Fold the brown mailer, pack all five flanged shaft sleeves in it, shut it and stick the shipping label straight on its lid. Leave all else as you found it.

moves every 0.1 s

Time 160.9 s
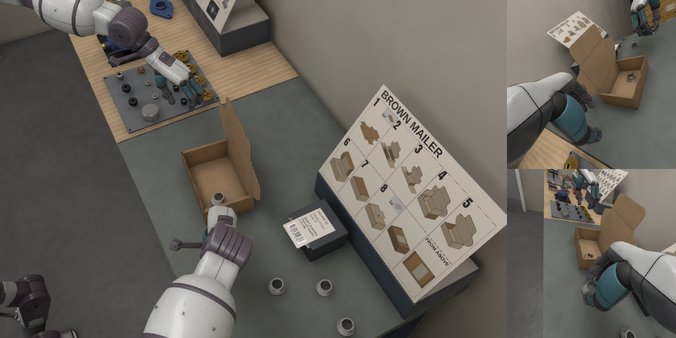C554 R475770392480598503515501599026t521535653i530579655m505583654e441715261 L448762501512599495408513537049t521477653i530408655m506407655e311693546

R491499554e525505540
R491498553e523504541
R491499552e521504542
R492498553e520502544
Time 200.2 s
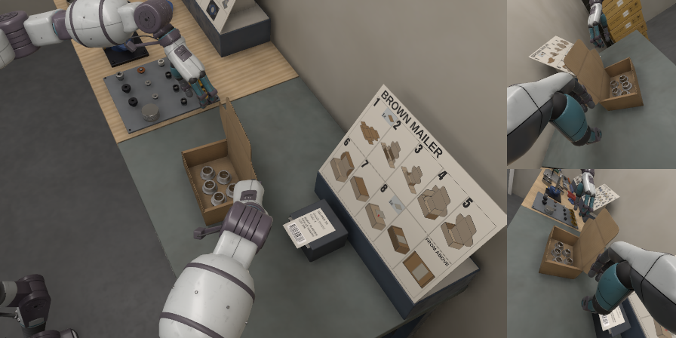C554 R499760402510599513502486599047t521524653i530592654m506592655e446716269 L459759504517598496430515570049t521477653i530408655m506407655e327735540

R513495510500483495500 L518495504504517498500
R512495508501482496500 L516495504503518498500
R509498506502482497500 L514496504502518497500
R506499503503483497500 L508498502500517496500
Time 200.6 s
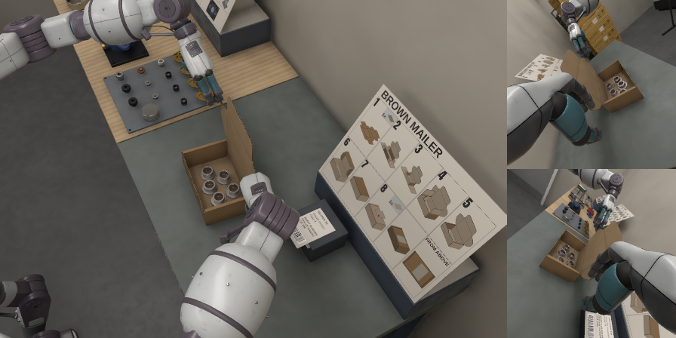C554 R504758405512598518475485596047t521524653i530592654m506592655e450718277 L466757505520598495453514587048t521477653i530408655m506408654e340736536

R502499500504483498500 L502499501499517496500e515500494
R500499499504483499500 L499500501498517496500
R500499499504483499500 L500500501498517496500
R501502499504483499500 L500502501498518497500
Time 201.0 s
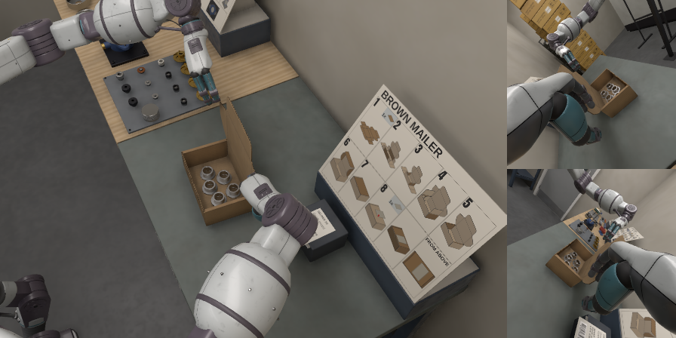C554 R504757405509596528450480585047t521524653i530592654m506592655e452721281 L467757505525596486478520596048t521477653i530408655m506407654e346737533

R501501500504483499500 L501500501498518497500
R501500500504483499500e506503516 L501500501498517496500
R501500500504483498500 L500500501498517496500
R501499499504483498500 L500499501498518497500
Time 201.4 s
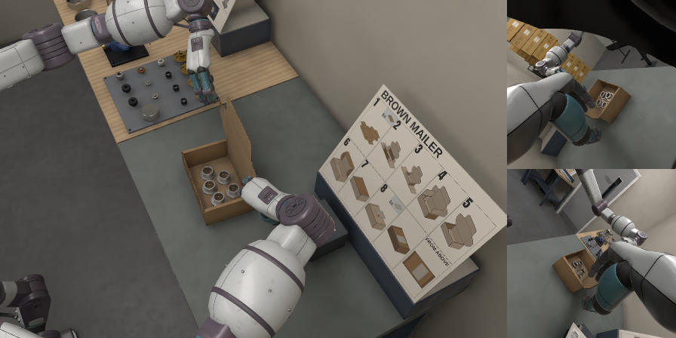C554 R505757406503593536430476567047t521524653i530592654m506592655e455724288 L467757505526593475506524597048t521477653i530408655m506407654e354737529

R500501501503483499500 L501499500498517497500e522491491
R499501508503485499500 L505500493499516497500
R495500519502487499500 L509500485499514497500
R494500534501492499500e509499534 L519500473499508499500
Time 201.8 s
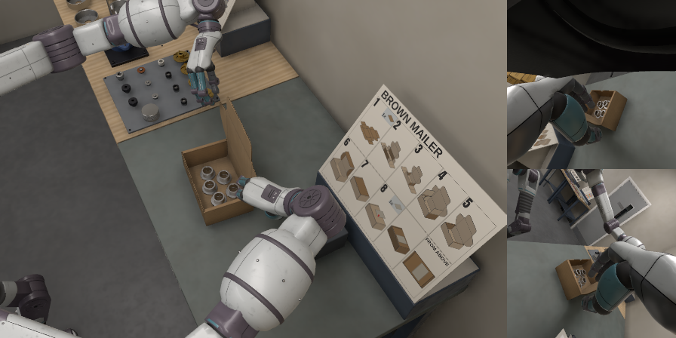C554 R504757410496591541416474547047t521524653i530592654m506592655e458726298 L469756502524591466531526592048t521477653i530408655m506407654e364735523

R495501544e509498536 L527500466500503500500
R494501539e506499529 L524500467
R493500527e503500517 L515500474501499500500
R493498514500506500500 L505499484501494500500
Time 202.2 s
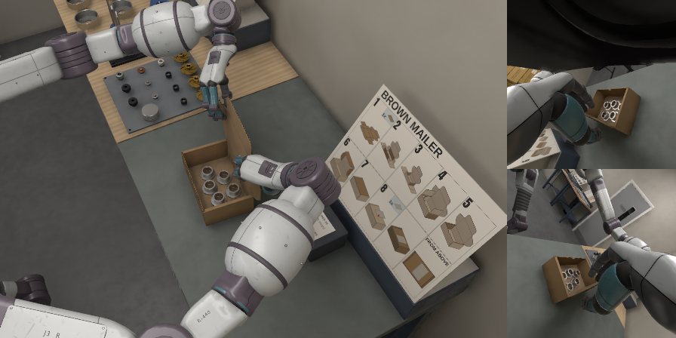C554 R502757426495591541414475545047t521524653i530592654m506592655e461725310 L478757488523591466533526591048t521477653i530408655m506407654e373734517

R493499505500511500500 L498499492500489500500
R493498499501516501500 L495498497499484499500
R493498498502518501500 L493499497497482499500
R493499497503519502500 L493499497496481500500
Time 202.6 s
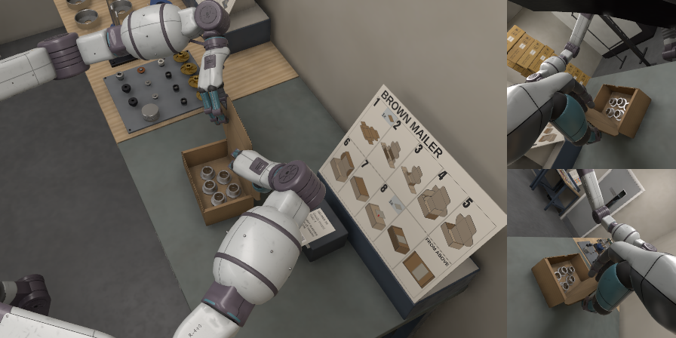C554 R499757427503591541426474562047t521524653i530592654m506592655e459727301 L477756486529591471513526596049t521477653i530408655m506407655e363740522

R493499497503519502500e490500466 L494499497496481500500m500501500e466512516
R493499498503518502500e490497468 L494499496496482499500e466510515
R493499499504518502500e490498471 L494499495496482498500m499501500
R493499500504518502500t502500500e490498473 L495499495496482498500m499501500
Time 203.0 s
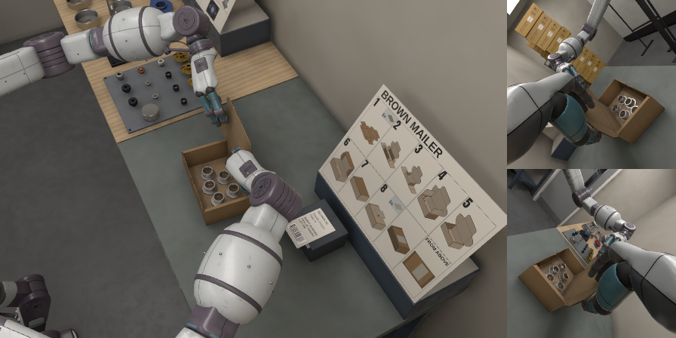C554 R497757427512590542447470579048t520523653i530592654m506592655e454726288 L475756484537590476487531594049t520477653i530408655m507407655e350744528

R493498500504517501500e491496476 L495499495496482498500t502499500
R492499501504517501500t503501500m499500500e492494478 L496499494497483498500t503498500
R492499502504517501500e493491481 L496499494497484498500
R492499502504516501500t504501500 L497499493496484498500
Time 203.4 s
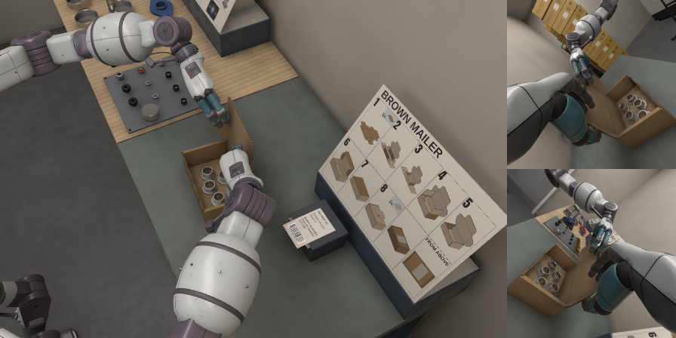C554 R494757428521588542468465588048t520523653i530592654m506592654e451723280 L474756481544588483465535587048t520477653i530408655m506408655e339746533

R492498503504516500500 L497499493497484497500t504498500
R493499504504515500500 L498499492497485497500m499500500
R493498505504514500500t504502500m500501500 L498499492497486497500
R493499505504513500500m500502500 L499500491498487497500m499499500
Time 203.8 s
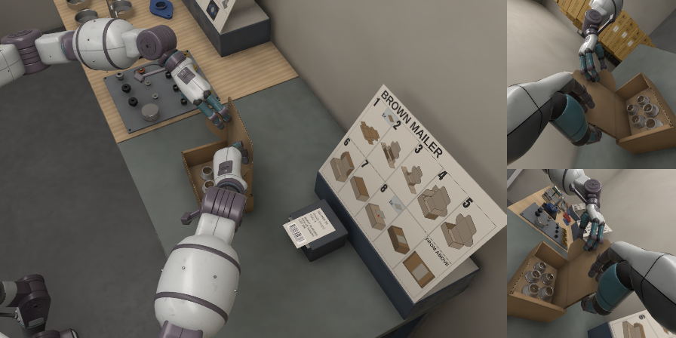C554 R492756430530586541489461591048t521523653i530592654m506591654e449719276 L473755479550586489447540575047t521477653i530408655m506410654e331746535

R492499506504513500500 L500500491498487497500
R492499508504513499500 L501499488497487496500t503498499m499497500
R491498509505512499500 L500499487497488496500m500497500
R486497500502508501500e497511498 L491498490498492500500m500497500e491499503
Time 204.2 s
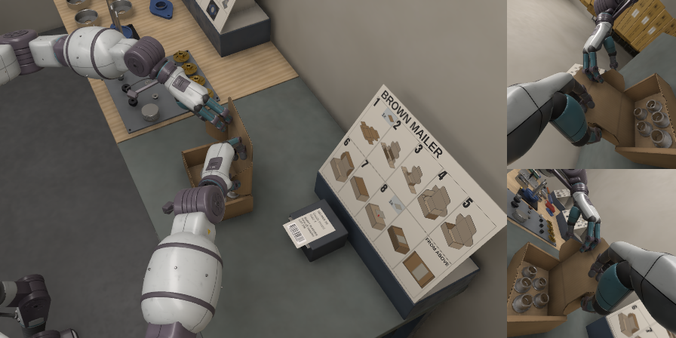C554 R489756433538583539505455589049t522523653i530592654m506593654e449724276 L474755474555583496436545563048t522476653i530408655m505408654e327748536

R480495489499505504500t500501499i500499500m500499500e496497492 L479496494498496504500t502500500i500498500m500496500
R473490483497505508500t499501500i500496500m500495500 L469494498497497508500t502501500
R470487483496506511500 L465495503495497511500t501502501m501499501
R480481491498508512500t499499500i500496500m500495500 L474497514493496513500t499502501
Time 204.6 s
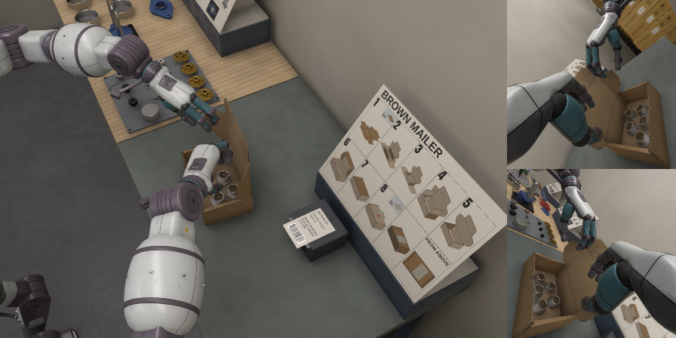C554 R478752427532588534517459590045t522524653i530589654m506589654e447722272 L461753473546588495428541557051t524477653i530406655m505405654e320744539

R491479500500511513500t499499500i500496500m500495500 L487502525491495513500t498501500
R497480506501512513500i500496500m500496500 L495505530489495513500t498500500m500501500
R499479508502512512500t500501500i500501500m500501500 L497506531489495513500
R499478507502512511500t501514498i500494499m500497499 L496504530489495512500
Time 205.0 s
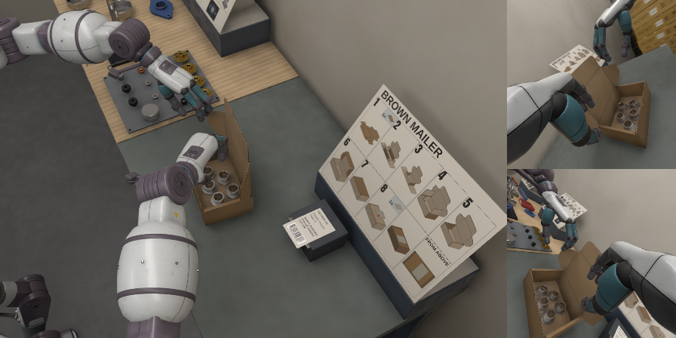C554 R475743429521593532540463584041t522523653i530585654m506585654e449720276 L457755485529594484417533545052t522478653i530406655m506406655e317741541

R498477506502513511500t500502500i500499500m500499500 L495503530489494512500
R498477506502513512500t499503500i500498500e508491515 L495504530490494512500e499493502
R499479507502512512500t499501501i500501501m500500501e508490515 L496505531490495512500e501493502
R502480510503512511500e508493517 L497505531489495512500
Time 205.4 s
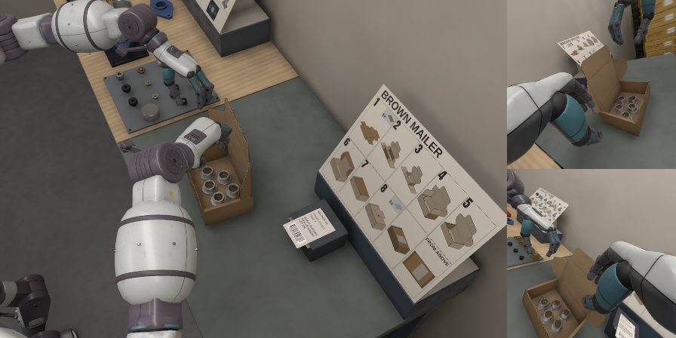C554 R473733431510594532561469573034t521529653i530583654m506584654e453717282 L454756497514595471409524533052t522478653i530406655m506406655e316739541

R506483513504512510500t500503500i500498500m500499500 L497505528490494511500
R514485518506513509500t501515496i500490497m500495498 L498502518495496507500
R519489523508513508500t500501500i500501500m500499500
R523491526509512507500i500503501m500501501 L500500500
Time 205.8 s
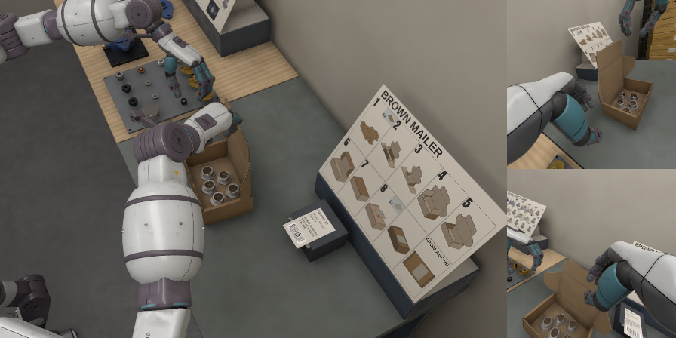C554 R479726439503592540578473557020t522539651i530578653m506581653e457718292 L453757505505592462405516527052t522478653i530406655m506406655e317738541

R526493527510512507500m500503501e507507525 L500501499500500500500
R526494528510512507500e506507526
R524494527510511506500e505509526 L500500500
R514496517506507503500
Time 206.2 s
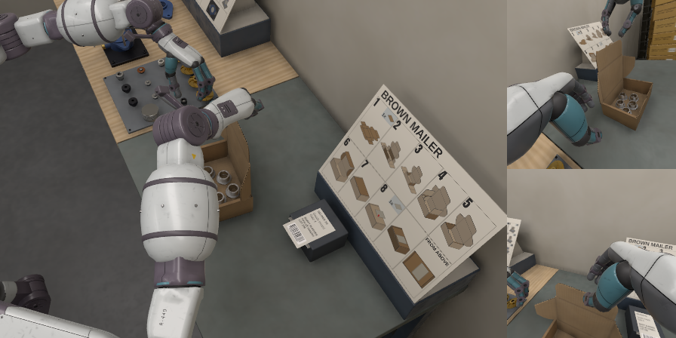C554 R490723451501585553589475538030t521533653i530583655m506584655e460721303 L453757505505592462405516527052t522478653i530406655m506406655e317738541

R505500505502503500500
hold
hold
hold
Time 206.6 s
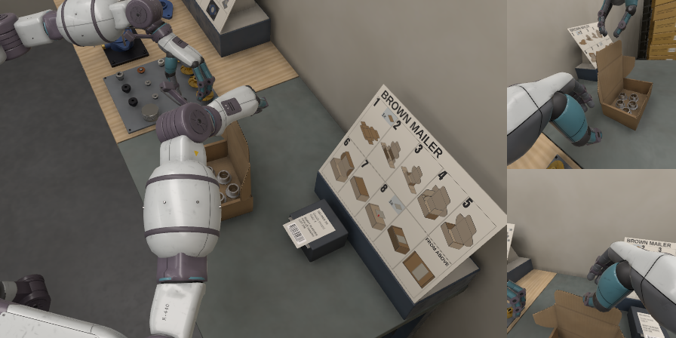C554 R491723453503584554590475535030t521533653i530583655m506584655e460722304 L453757505505592462405516527052t522478653i530406655m506406655e317738541

hold
R500500501 L500501501
R500500501
hold
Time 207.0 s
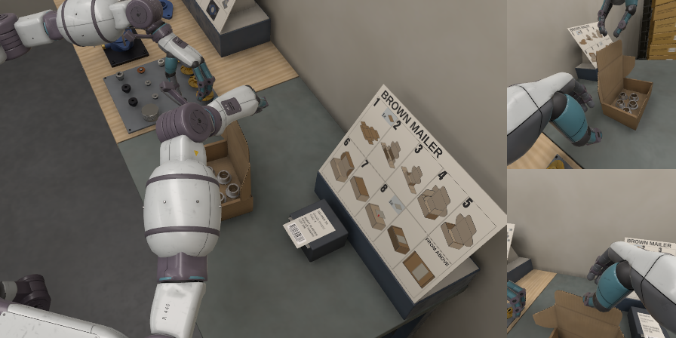C554 R491723453503584554590474535030t521533653i530583655m506584655e460722304 L453758505505592462405516527052t522478653i530406655m506406655e317738541

hold
R497509499500501500500
R495519498
R496529498
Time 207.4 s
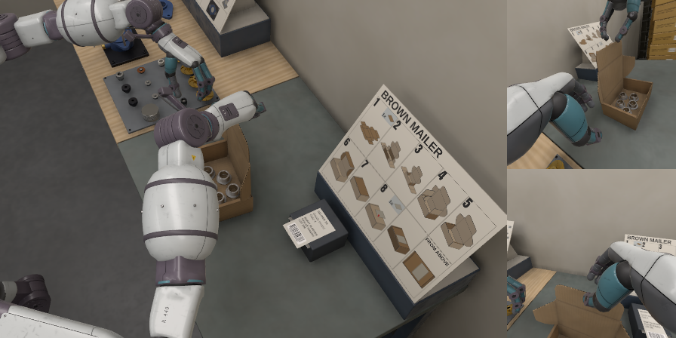C554 R490728453503584554590474535030t521533653i530583655m506584655e460724304 L453758505505592462405516527052t522478653i530406655m506406655e317738541

R499532499e496515493
R500522500e498508495
R500508500
hold
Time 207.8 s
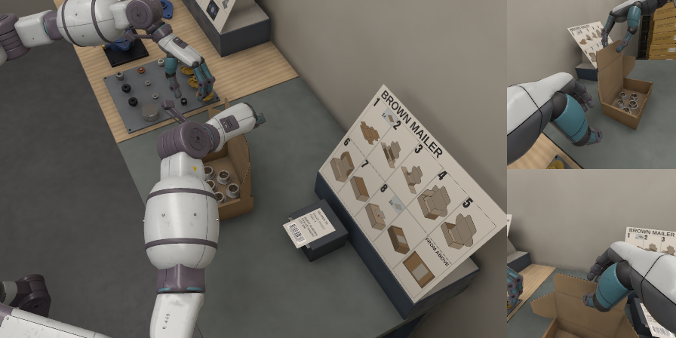C554 R490736452503584554590474535030t521533653i530583655m506584655e459728302 L453758505505592462405516527052t522478653i530406655m506406655e317738541

Rt500502500i500497500m500498500
Rt500506500i500494500m500495500
Ri500494500m500495500
Rt500505500i500494500m500495500
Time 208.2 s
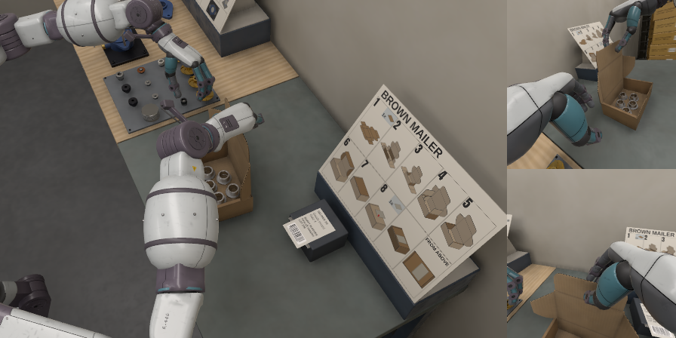C554 R490736452503584554590474535020t521538653i530577655m506579655e459728302 L453757505505592462405516527052t522478653i530406655m506406655e317738541

Rt500504500i500494500m500495500
Rt500504500i500494500m500495500
Rt500504500i500493500m500495500
Rt500504500i500493500m500495500
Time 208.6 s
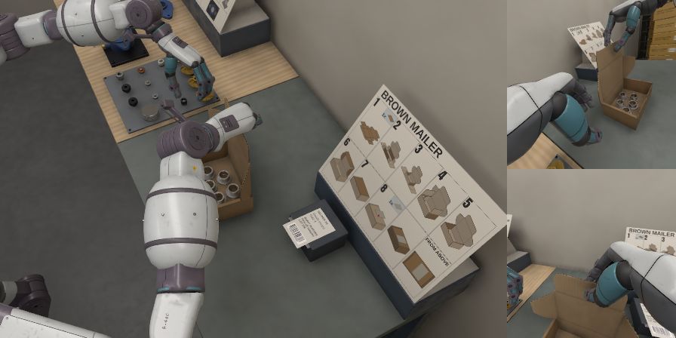C554 R490736452503584554590474535009t522542653i530570655m506573655e459728302 L453757505505592462405516527052t522478653i530406655m506406655e317738541

Rt500504500i500493499m500495500
Rt500505500i500495499m500495500
Rt500502500i500498499m500495500
Rt500505498i500495498m500498499
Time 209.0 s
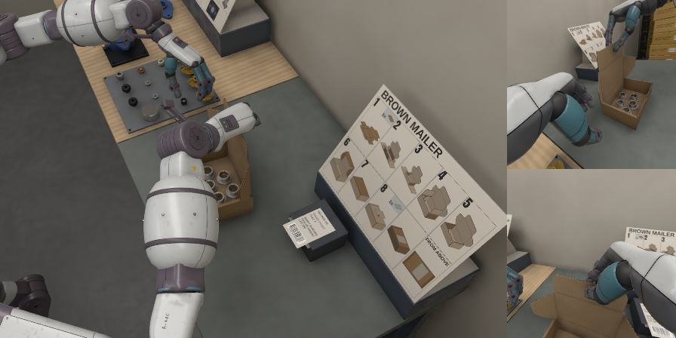C554 R490736452503584554590474535002t522545654i530567655m506567655e459728302 L453757505505592462405516527052t522478653i530406655m506406655e317738541

Rt501517494i499487495m500496497
Rt503528488i499480491m501493495
Rt504531487i499478490m501492496
Ri499477490
hold
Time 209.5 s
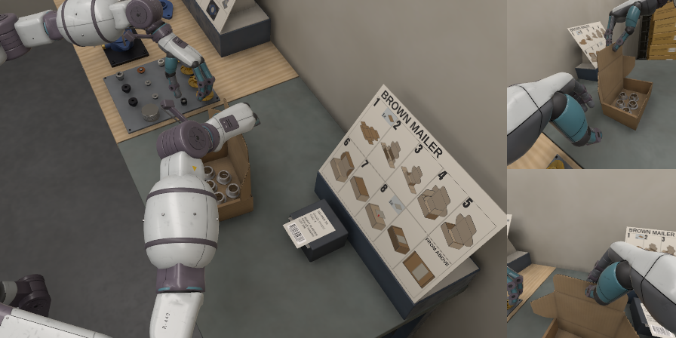C554 R490736453503584554590475534000t521548652i528566655m506564653e459728302 L453758505505592462405516527052t522478653i530406655m506406655e317738541

hold
Ri502477489
R500500499501500499500
R498501499503500493500
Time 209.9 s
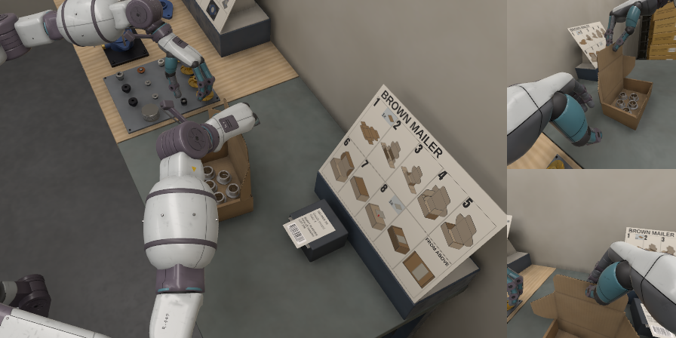C554 R490736452505583555590472534000t521547653i528565655m507564653e459728302 L453758505505592462405516527052t522478653i530406655m506406655e317738541

R497501498505500487500 L500500500
R496502498506500484500
R495503498507500484500
R492504497507500484500e491520488
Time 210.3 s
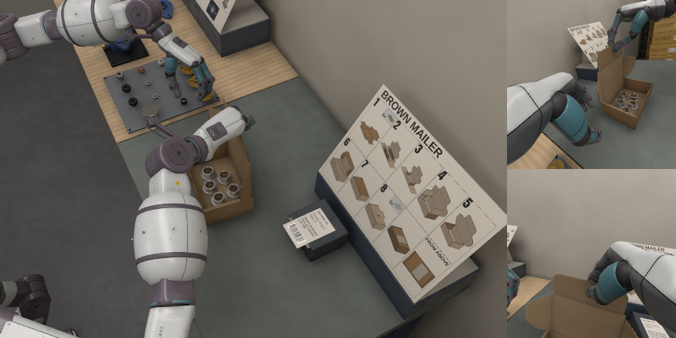C554 R489736452523575562581450530000t522548653i528566655m507564653e456735298 L453757505505592462405516527052t522478653i530406655m506406655e317738541

R490506496507500484500e490522488
R489508496507500483500e489525489
R489509496507500483500e488527490
R489512496506499485500e486530491
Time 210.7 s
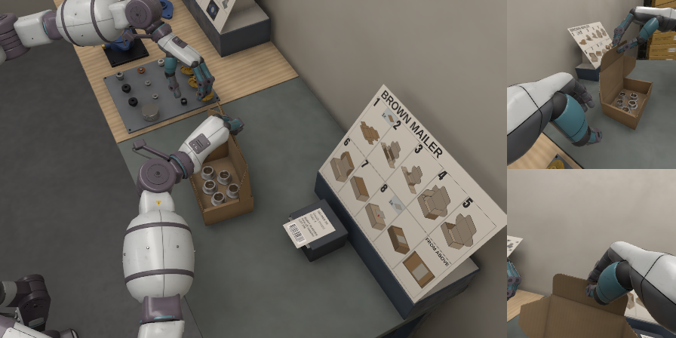C554 R484737450540561568566429525000t522549652i528567655m507564653e451745294 L453757505505592462405516527052t522478653i530406655m506406655e317738541

R489516496506499486500e484532491
R490518496506500486500t502527488i501474488e483532492
R491520496506500486500t503528487i501475489e482531493
R496522499505500487500e483530495
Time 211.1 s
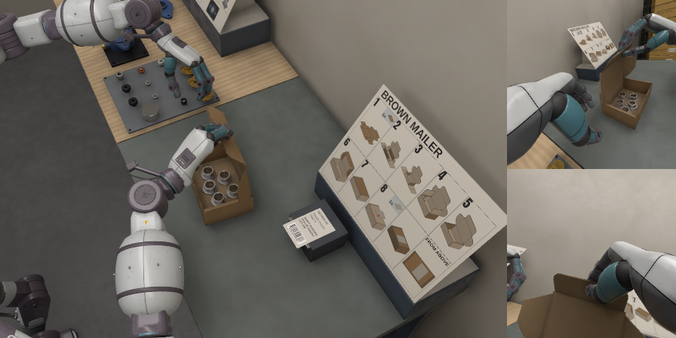C554 R479741448551546573549415519000t522550652i528568655m507566653e445757290 L453757505505592462405516526052t522478653i530406655m506406655e317738541

R501522500505500488500e484528498
R503521501505500489500e485526499
R503520501505500489500e485525500
R503519501504501490500e486522501
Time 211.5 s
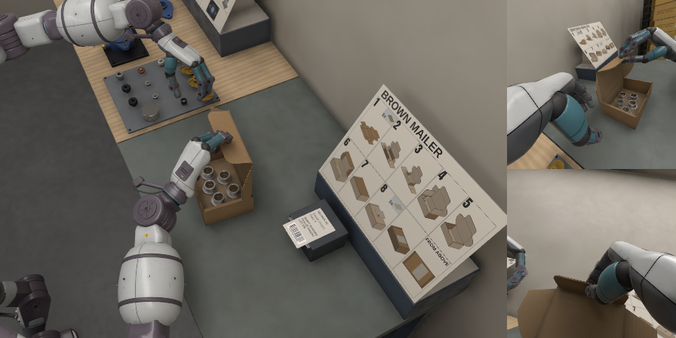C554 R479747449558531575533406513000t521549652i527566655m506567654e439767290 L453757505505592462405516527052t522478653i530406655m506406655e317738541

R504518501504501491500i501478490
R505516501504500491500
R505518501503500492500
R503519501501500495500
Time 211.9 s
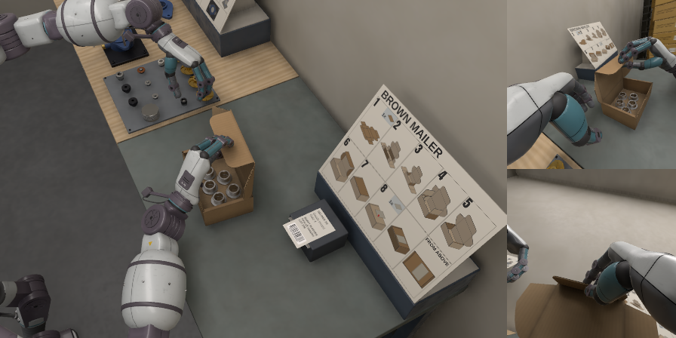C554 R481751449563518576519402507000t523548652i535564655m507569654e434775291 L453757505505592462405516527052t522478653i530406655m506406655e317738541

R502517501t503530487i494481491m500489495
R501511501
R501505501t503523491i493485493m500489495
R501503501499499503500t501509497i494495498m500496498
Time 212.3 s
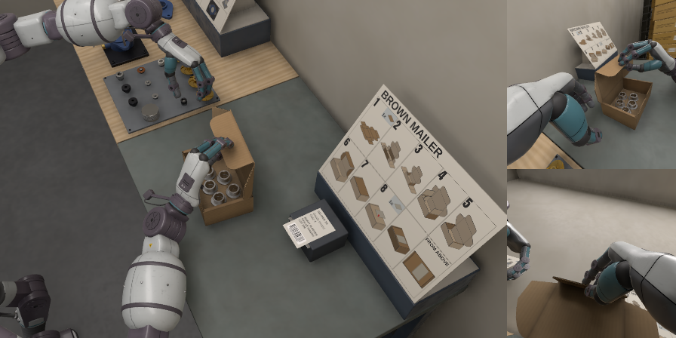C554 R480752449563517576518402507000t522547653i534564655m506570654e432777292 L453757505505592462405516527052t522478653i530406655m506406655e317738541

Rt501500500i499501500m501500500
Rt501500500i502501500m500501500
Rt501500500i501501500m500501500
Rt501500500i500501500m500501500
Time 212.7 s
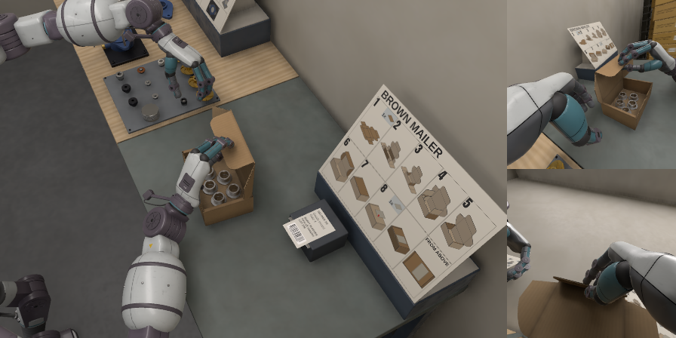C554 R480753449562518576519402507003t522546653i535567655m507573655e432776291 L453757505505592462405516527052t522478653i530406655m506406655e317738541

Rt501497499i501502499m500502499
Rt500494500i500508500m500505500
Ri497510500m499505500
R501502501t499497500i494509499m499504500
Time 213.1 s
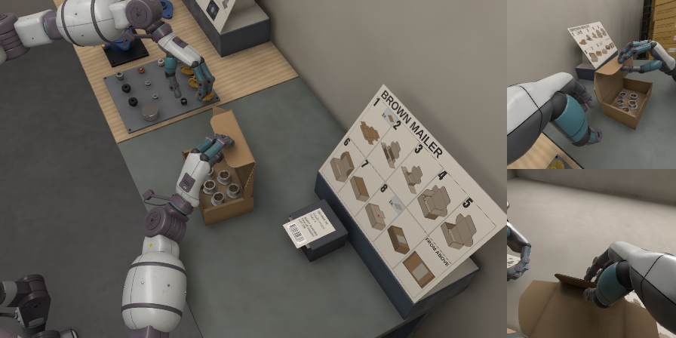C554 R480753449562518576519402508016t522541653i534576655m506579655e433776291 L453757505505592462405516527052t522478653i530406655m506406655e317738541

R501501501t499498501i495506499m499503500
R501496501t499495500i496507498m499505499e504495500
R502489501t500492500i496509499m499508499
R504481501t500490500i496512499m499512499
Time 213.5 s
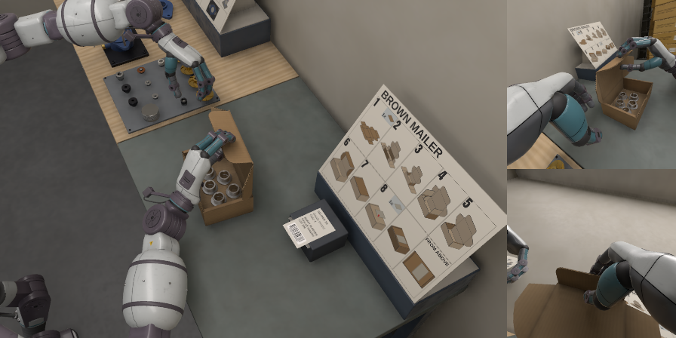C554 R481750449562518576520402508031t521535653i528586653m505586654e434775292 L453757505505592462405516527052t522478653i530406655m506406655e317738541

R502476501t500489500i497513499m500510500
R488476494t500489500i501509501m501508501e506489494
R475481486499499502500t500492500i503503502m501503501
R480488480495499508500t500495500i503499501
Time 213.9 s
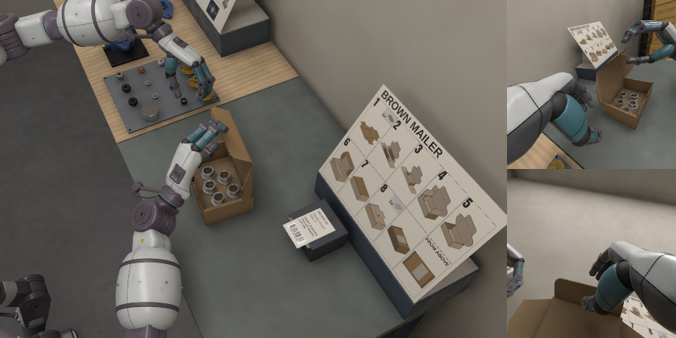C554 R475741446561522576523403509052t521523653i529596654m506596655e436771289 L453758505505592462405516527052t522478653i530406655m506406655e317738541

R491492478492498513500i502497501m500499500
R499495478491498514500
R503497479491498515500e508460473
R504497480490498515500
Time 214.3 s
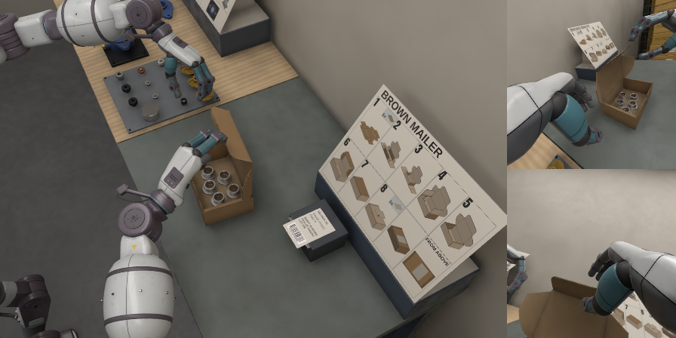C554 R474740436552544574543412522052t521522653i530594655m506595655e438757277 L453757505505592462405516527052t522478653i530406655m506406655e317738541

R504497480490498515500
R504498480490498516500
R504497480490498516500
R504498480490497515500
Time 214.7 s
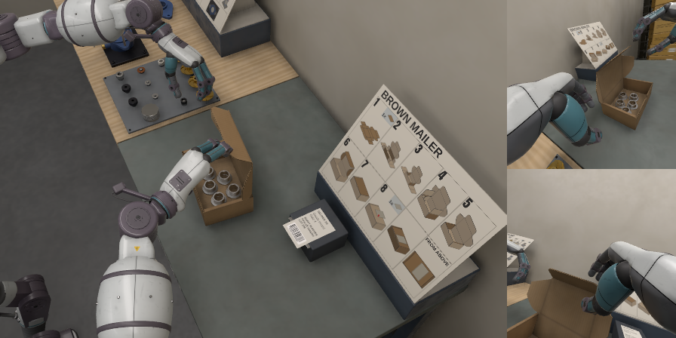C554 R475740427537564568561429534052t521522653i530594655m506595655e439740267 L453757505505592462405516527052t522478653i530406655m506406655e317738541

R504498480490497515500
R505497479490498516500e498462483
R506499479490498516500e497464483
R513505477490494513500e492470480
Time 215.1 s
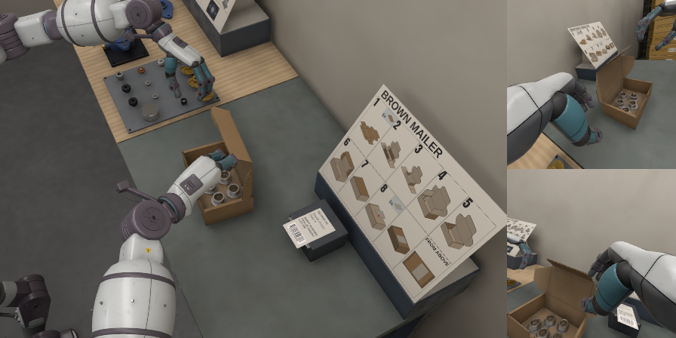C554 R476740417518579559573449545052t521522653i530594655m506595655e438724260 L453758505505592462405516527052t522478653i530406655m506406655e317738541

R520512475491490510500e489475480
R526517475493488506500e489480483
R529520478495487502500
R532520484496487502500 L505500500
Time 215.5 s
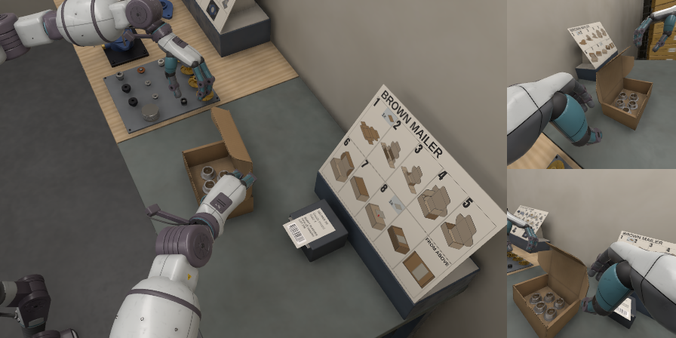C554 R487748407502585553567460563052t521522653i530594655m506595655e433716253 L453757505505592462405516526052t522478653i530406655m506406655e317738541

R534520495494489504500 L515501499500499500500
R537519505491490506500 L527500498500498500500
R538518516488492507500 L539501496500496500500
R534515526487494507500 L547500491500496500500
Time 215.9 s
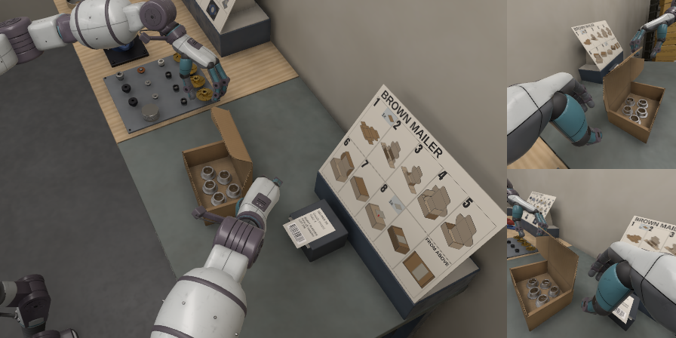C554 R502756409486591540560476576052t521522653i530594655m506595655e442716263 L466757503506592462404516523051t522478653i530406655m506406655e327739539

R521510537490496505500e530499550 L544500480501497500500
R508504541494498503500 L535499473e534498490
R499500533 L523498475e523498492
R497498522 L514497482e514499495
